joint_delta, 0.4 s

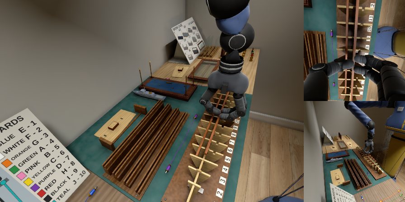R joints 86 30 -120 123 -64 -20 11, 518 -106 121, 0 1 -100, -98 20 0, 0, tips 0 -13 159, 15 9 160, -15 9 160. Torso joints 872. Base. Camera 571 337 509, 34 -73 -59, -93 -34 -12

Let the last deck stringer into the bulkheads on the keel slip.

R478500492499507479497500t500505497i500496498m500496498
